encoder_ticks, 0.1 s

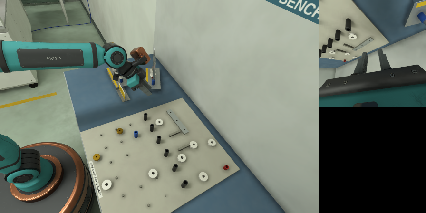R joints 15 -7 107 -20 45 33, 677 -219 150, 50 -38 -78, 61 79 0, 29. Base. Camera 304 -654 701, 48 45 -75, 76 -64 10
2217,1968,3263,1822,2563,2420,29,0,0,2048

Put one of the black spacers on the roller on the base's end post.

2268,1950,3332,1841,2502,2377,29,0,0,2048
